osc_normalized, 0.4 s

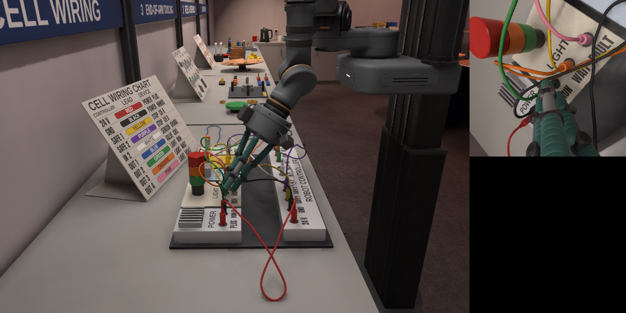R 495 379 85, 54 21 -82, -17 -92 -35, 16. Base. Camera 458 1173 475, 3 -93 -37, -100 -2 -2

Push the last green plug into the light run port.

[0.000, 0.002, -0.057, 0.004, 0.006, -0.001, 0.87, 0.000, 0.000, 0.000]
